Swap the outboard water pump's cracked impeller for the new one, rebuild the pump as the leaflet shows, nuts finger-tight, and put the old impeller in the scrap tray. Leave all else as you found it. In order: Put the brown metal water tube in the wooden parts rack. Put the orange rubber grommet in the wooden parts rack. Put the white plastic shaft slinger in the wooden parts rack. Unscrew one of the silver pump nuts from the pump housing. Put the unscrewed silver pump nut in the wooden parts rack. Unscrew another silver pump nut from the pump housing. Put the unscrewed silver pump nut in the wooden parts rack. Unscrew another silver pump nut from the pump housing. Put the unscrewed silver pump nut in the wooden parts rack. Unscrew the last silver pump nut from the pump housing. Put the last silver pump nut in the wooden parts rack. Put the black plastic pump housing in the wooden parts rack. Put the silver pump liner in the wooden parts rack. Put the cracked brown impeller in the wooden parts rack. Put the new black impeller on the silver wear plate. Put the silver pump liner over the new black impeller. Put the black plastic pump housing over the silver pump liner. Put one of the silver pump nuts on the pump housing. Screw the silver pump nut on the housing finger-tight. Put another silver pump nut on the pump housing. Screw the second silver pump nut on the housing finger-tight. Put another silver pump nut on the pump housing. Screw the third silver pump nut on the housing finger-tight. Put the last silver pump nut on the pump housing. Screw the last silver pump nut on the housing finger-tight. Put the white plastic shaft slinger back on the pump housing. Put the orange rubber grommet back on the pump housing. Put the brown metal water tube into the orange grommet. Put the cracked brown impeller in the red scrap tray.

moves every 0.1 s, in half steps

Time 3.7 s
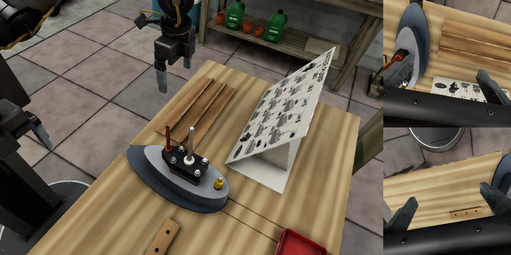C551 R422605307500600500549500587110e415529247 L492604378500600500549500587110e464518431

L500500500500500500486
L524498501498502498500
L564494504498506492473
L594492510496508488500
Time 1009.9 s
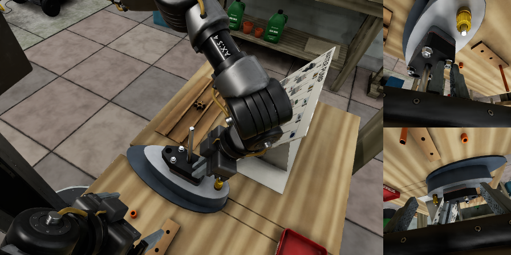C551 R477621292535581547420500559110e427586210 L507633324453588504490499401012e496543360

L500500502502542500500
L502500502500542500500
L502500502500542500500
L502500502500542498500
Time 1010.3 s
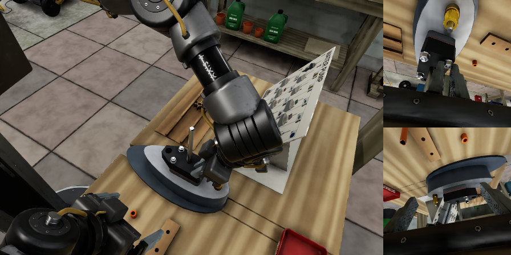C551 R477621292535581547420500559110e427586210 L507633324456588518461500408012e492541348

L500500502500542498500
L500500502500542500500
L500500502500542500500
L500500502500542500500
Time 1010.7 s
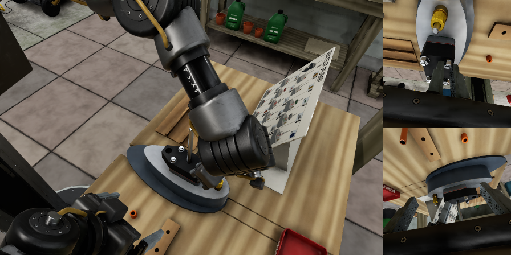C551 R477621292535581547420500559110e427586210 L507633325464588530436500424012e488539340

L500500502500542500500
L500498502500542500500
L500498500500542500500
L500498500500542500500
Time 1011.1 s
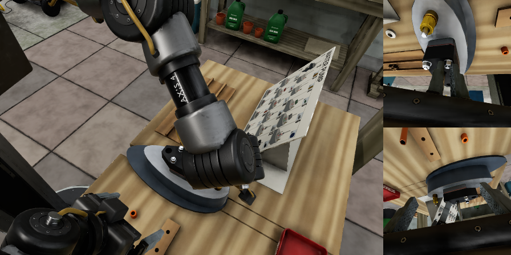C551 R477621292535581547420500559110e427586210 L508633325475588540416500446012e485538336

L500498500500542500500
L500498500500540500500
L500498500500540500500e496484497
L500500500500542500500
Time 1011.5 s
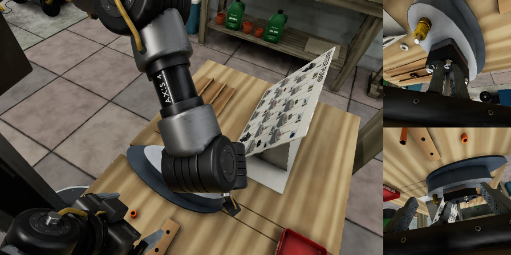C551 R477621292535581547420500559110e427586210 L508633325488588545404501473012e484535334

L500500500500542502500e503492507
L500500500500542502500
L502498500500542502500
L500498500500542500500e505486509
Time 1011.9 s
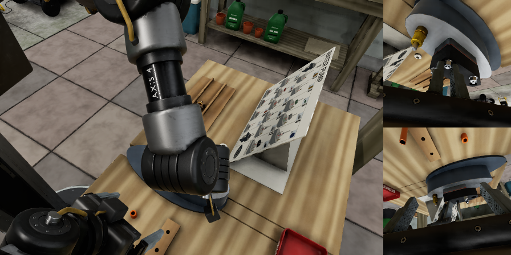C551 R477621292535581547420500559110e428586210 L509633325502588547400500503012e484532335

L500498500500540500500
L500498500500540502500e506490513
L500498500500542502500
L500498500500542502500e509492518
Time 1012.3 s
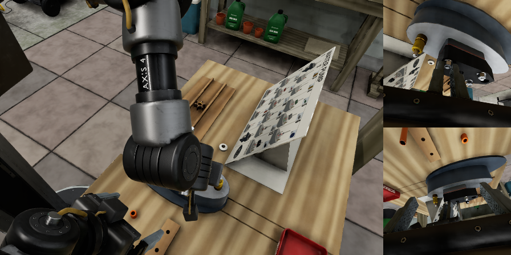C551 R477621292535581547420500559110e427586210 L509633325516588544405500532012e485530337

L500498500500542500500
L500498500500532500500
hold
hold
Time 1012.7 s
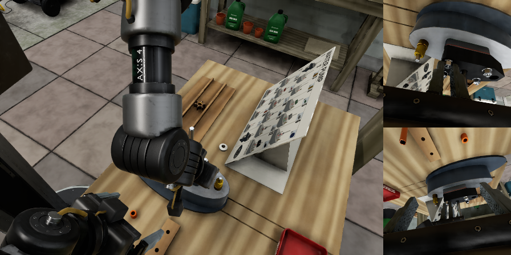C551 R477621292535581547420500559110e427586210 L509633325523588541413500549012e486528339

hold
hold
hold
L498496502
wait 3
L498496502500500500514
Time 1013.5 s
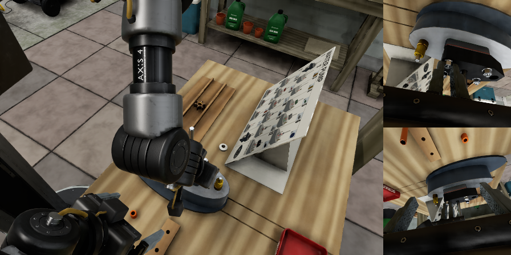C551 R477621292535581547420500559110e427586210 L509633325523588541413500549012e486528339

L498496502500500500510
hold
hold
L500500500500498500500
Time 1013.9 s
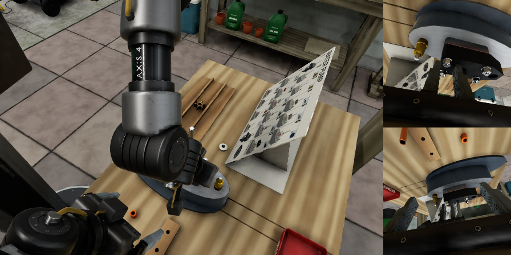C551 R477621292535581547420500559110e427586210 L509632325523588541413500549022e486528339

L500500500500484500500
L500500502500468500500
L498500502500460500500
L498500502500458500500
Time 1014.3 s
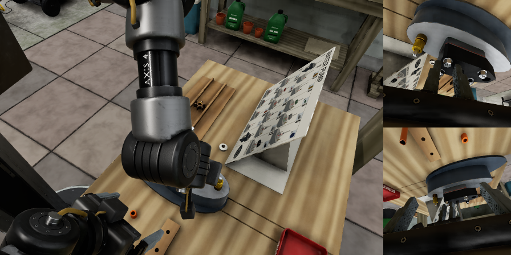C551 R477621292535581547420500559110e427586210 L509632325514588545404500529022e486530339

L498502502500458500500
L498502502500458500500
L498502502500458500500
L498500500500458500500
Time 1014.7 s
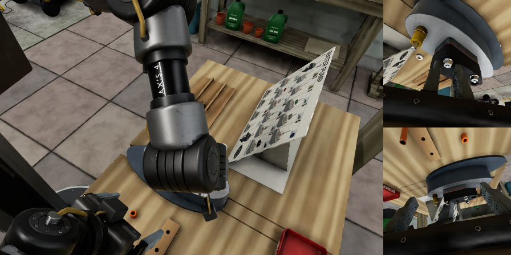C551 R477621292535581547420500559110e427586210 L508633326500588547400500499022e486535338

L496500499500458500500e495516491
L496498499500458500500
L498498500500458500500
L500500500500458500500e499514496
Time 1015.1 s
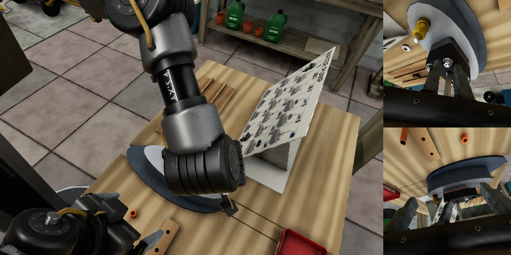C551 R477621292535581547420500559110e428586210 L508632325486588545405500470022e486538337

L500502500500458500500
L498500500500458500500e500510500
L498500500500458500500e501506504
L498500500500458500500
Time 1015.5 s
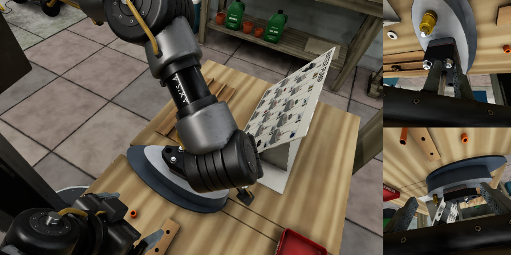C551 R477621292535581547420500559110e427586210 L508633325473588539418500443022e486540337

L500500500500458500500e508502511
L500500500500458500500
L498500500500458500500
L496500499500458500500e516500529
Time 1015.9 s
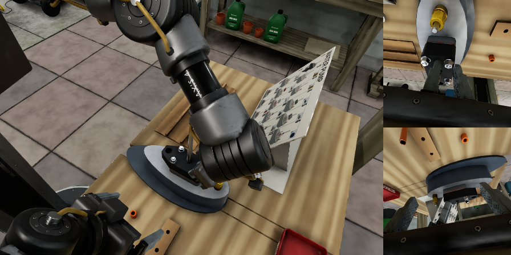C551 R477621292535581547420500559110e427586210 L507633325463588529439500421022e488542340

L500498500500458500500
L500498500500458500500
L500500498498458500500
L500498498498458500500e521496550
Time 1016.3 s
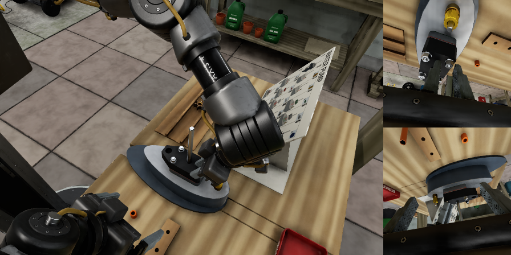C551 R477621292535581547420500559110e427586210 L507633325456588517465500406022e491542347

L498498498500460502500
L498498498500458502500
L497502495500458500500
L501500496500460500500
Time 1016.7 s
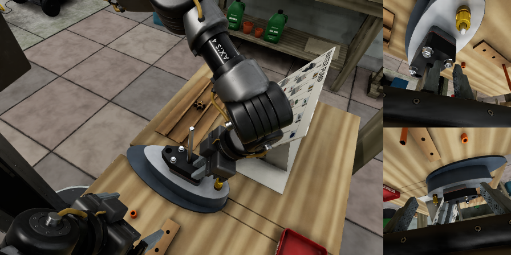C551 R477621292535581547420500559110e427586210 L507632324453588503493500400022e495543357

L500500498500474500500
hold
hold
hold
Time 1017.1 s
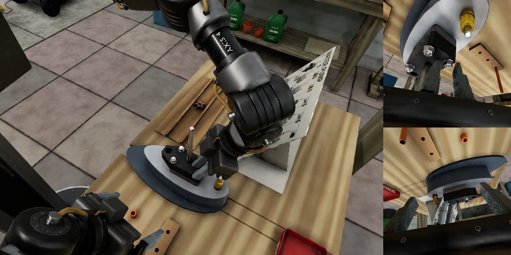C551 R477621292535581547420500559110e427586210 L507632324453588500501500400022e497544362

hold
hold
L502502502
hold
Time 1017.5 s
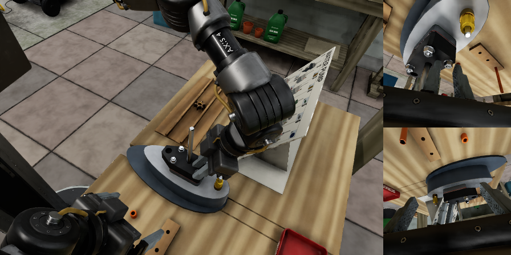C551 R477621292535581547420500559110e427586210 L507633324453588500501500400022e497544362

hold
hold
L500500500500500500478
hold
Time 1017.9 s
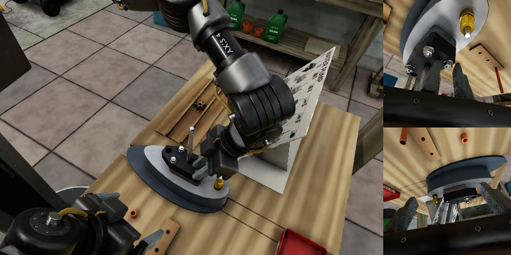C551 R477621292535581547420500559110e427586210 L507633324453588500501500400020e497544362

hold
hold
hold
hold
L500498502500508500500
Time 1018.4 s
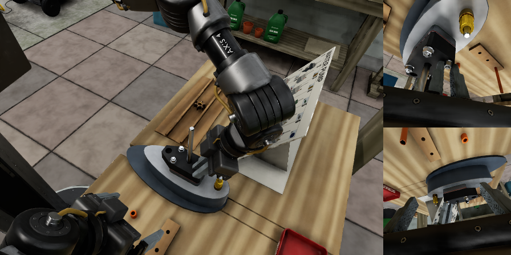C551 R477621292535581547420500559110e427586210 L507633324453588500501500400012e497544362

L500498502500524500500e491482464
L500498502500538500500
L500500502500544498500
L499500504500544498500
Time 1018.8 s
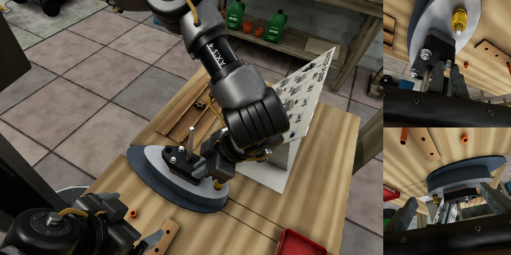C551 R477621292535581547420500559110e427586210 L507633324454588510479500402012e494541353

L501500504500542500500
L501500504500542500500
L501500504500542500500
L501500504500542500500e481500463
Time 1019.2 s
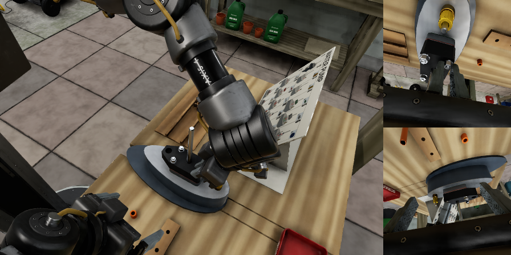C551 R477621292535581547420500559110e427586210 L507633324459588523451500413012e490539344

L501500504500542500500
L501500504500542498500
L501500504500542498500
L501500504500542500500
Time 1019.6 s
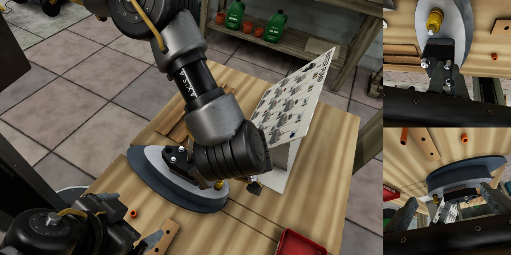C551 R477621292535581547420500559110e427586210 L508633325468589534428500431012e487539338

L503500505502542500500
L503500505502542500500
L503500505500542500500
L503500505500542500500
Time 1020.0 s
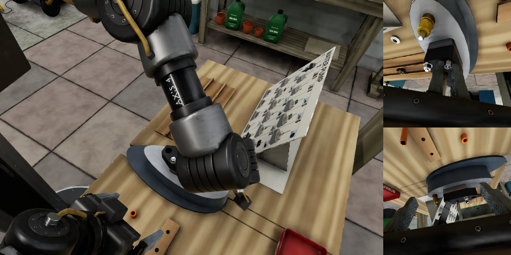C551 R477621292535581547420500559110e427586210 L508633325479588542410500456012e485537335

L503500507500542500500
L503500507500542500500e500486502
L501500506500542500500e505492509
L501500506500542500500
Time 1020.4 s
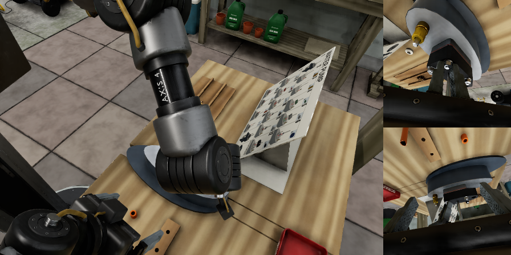C551 R477621292535581547420500559110e427586210 L508633325492588546401500484012e484534335

L501500506500542500500
L501500504502542500500e503490507
L503500505502542500500
L503500505500540500500e506492511
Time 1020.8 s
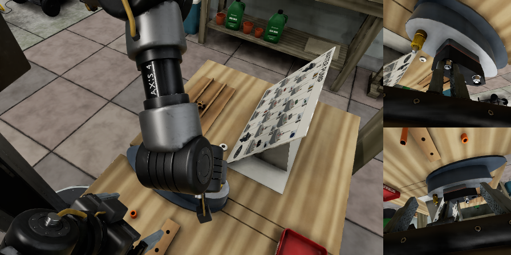C551 R477621292535581547420500559110e427586210 L509633325507588546401500514012e485531336

L503500505500540500500
L501500504500542500500e506488513
L501500504502542500500e509492520
L501500504502532500500
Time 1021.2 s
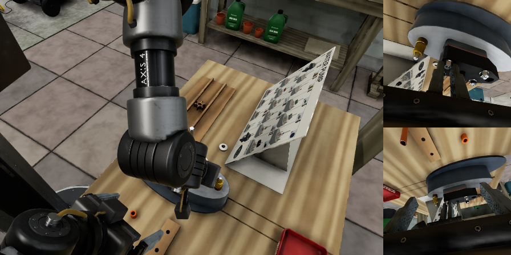C551 R477621292535581547420500559110e427586210 L509633325520588542410500543012e486529339

L501500504500516500500
hold
hold
hold
L499500506502498500515
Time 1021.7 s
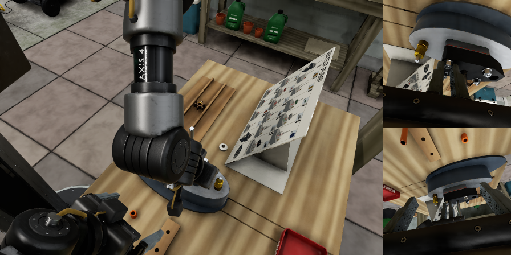C551 R477621292535581547420500559110e427586210 L509633325523589540413500550012e487529340

L499500506502498500510
hold
L499500504
L500500500500498500500
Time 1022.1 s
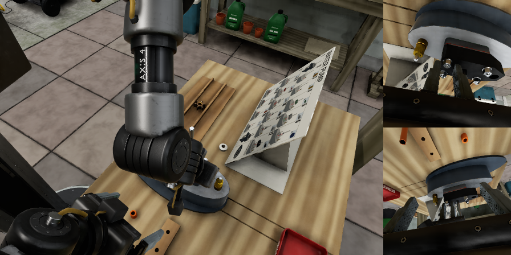C551 R477621292535581547420500559110e427586210 L509633326523588541413500549022e486529340

L498498498500484500500
L498498498500468500500
L498500500500460500500
L498500502500458500500
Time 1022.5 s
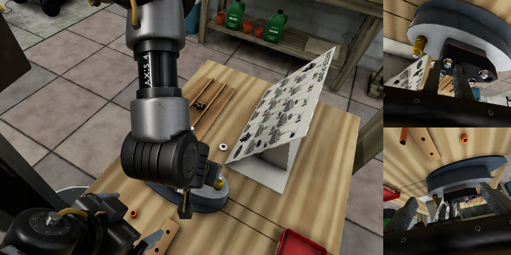C551 R477621292535581547420500559110e427586210 L509633325515588545406500533022e486531339

L498500502500456500500
L496498499500456500500
L496500497500458500500
L498500500500458500500
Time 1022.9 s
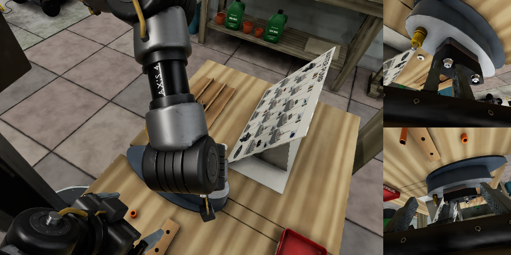C551 R477621292535581547420500559110e427586210 L509632325501588547400500503022e486536338

L498502502500458500500e495512491
L498502500500458500500
L500500500500460500500
L498500500500458500500e499510496
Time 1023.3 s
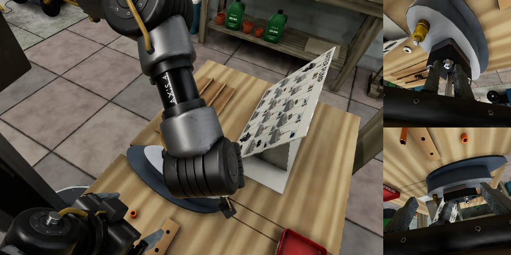C551 R477621292535581547420500559110e427586210 L508633325487588545404500473022e485539336

L498502500500458500500
L498500498500458500500
L498500500500458500500e503508505
L500500500500458500500
